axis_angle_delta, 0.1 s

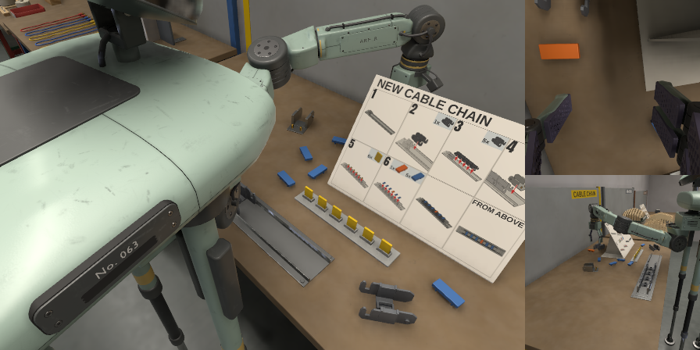R 793 -181 120, 0 1 -100, -94 34 0, 80. Base. Camera -62 -371 643, 58 46 -67, 60 -80 -4

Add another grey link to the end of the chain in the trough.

position: 0.2 -5.1 1.3; rotation: 0.00 0.00 -1.00 2.5
base: 0.0 0.0 0.0
